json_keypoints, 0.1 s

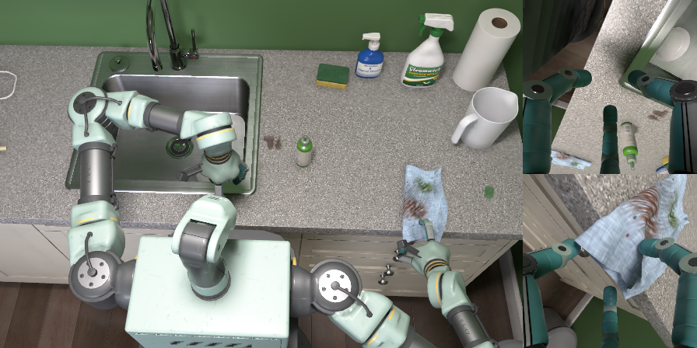R 282 -490 899, 77 0 -64, 32 -87 38, 71, tips 0 -44 146, 38 22 146, -38 22 146. L 334 20 1069, 0 0 -100, 54 84 0, 46, tips 0 31 147, 27 -15 146, -27 -15 146. Camera -235 -117 2169, 48 4 -88, 4 -100 -2
{"right": {"points": [189.9, -490.6, 976.1, 267.2, -450.9, 881.6, 296.6, -530.0, 916.5], "thumb": [0.0, -43.5, 146.1], "index": [38.0, 22.0, 146.4], "middle": [-37.7, 22.1, 146.3]}, "left": {"points": [334.6, 19.2, 1189.4, 352.5, 47.4, 1069.5, 316.4, -8.3, 1069.4], "thumb": [0.0, 30.9, 146.6], "index": [27.3, -15.2, 146.5], "middle": [-27.5, -15.3, 146.3]}}

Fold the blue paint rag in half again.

{"right": {"points": [203.2, -491.0, 979.1, 280.4, -451.2, 884.5, 310.0, -530.5, 919.6], "thumb": [0.0, -43.8, 146.2], "index": [38.3, 22.2, 146.4], "middle": [-38.0, 22.3, 146.3]}, "left": {"points": [334.7, 19.4, 1189.5, 352.6, 47.5, 1069.5, 316.5, -8.0, 1069.4], "thumb": [0.0, 31.2, 147.1], "index": [27.2, -15.5, 146.8], "middle": [-27.9, -15.8, 146.6]}}
